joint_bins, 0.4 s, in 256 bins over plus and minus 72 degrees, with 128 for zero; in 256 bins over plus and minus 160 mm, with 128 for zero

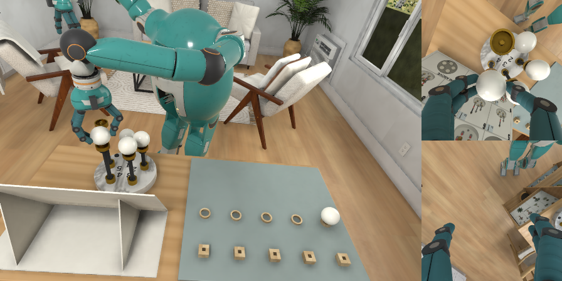R joints -20 134 45 106 131 -87 -54, 353 -305 326, 0 0 -100, 0 100 0, 126, tips 0 -75 146, 12 74 147, -12 74 147. L joints 95 46 -65 65 -88 101 -164, 567 190 219, -1 0 -100, -92 40 1, 44, tips 0 31 145, 12 -30 146, -12 -30 146. Torso joints 486. Base. Camera 833 721 646, -66 -43 -62, -60 79 10

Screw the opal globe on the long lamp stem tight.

128 128 128 128 128 128 128 255 128 128 128 128 128 128 128 128 128 128 129 128 128 129 127 181 106 128 136 129 128 120 129 128 120 129 128 128 128 128
